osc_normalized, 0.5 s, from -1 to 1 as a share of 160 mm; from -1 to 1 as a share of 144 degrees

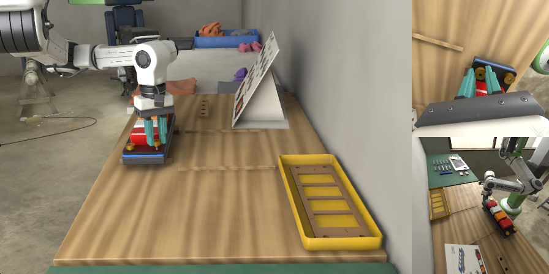R 552 217 84, 0 0 -100, -79 -61 0, 25. Base. Camera 937 -939 533, -20 92 -35, 98 20 -3

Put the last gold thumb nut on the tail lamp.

[0.002, 0.002, -0.042, 0.000, 0.000, 0.000, 1.00, 0.000, 0.000, 0.000]
